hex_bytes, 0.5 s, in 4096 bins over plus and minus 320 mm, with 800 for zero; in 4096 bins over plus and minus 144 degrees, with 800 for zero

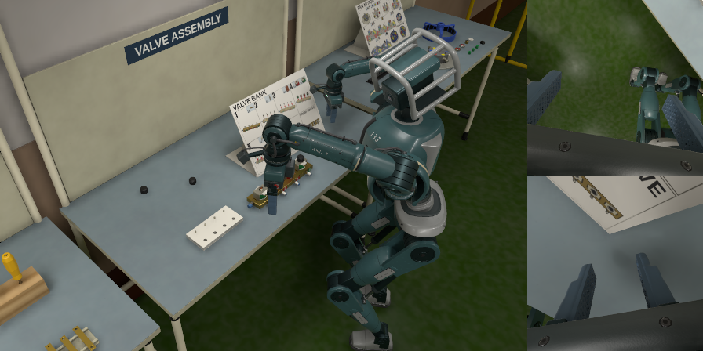R 289 1133 1678, 1 100 -1, -19 1 98, 44. L 32 851 894, 0 100 0, 16 0 99, 110. Base. Camera 2039, 0 66 75, 100 0 0

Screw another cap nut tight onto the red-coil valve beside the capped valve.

8CAB488398008026F598D800800800800800800000800800800
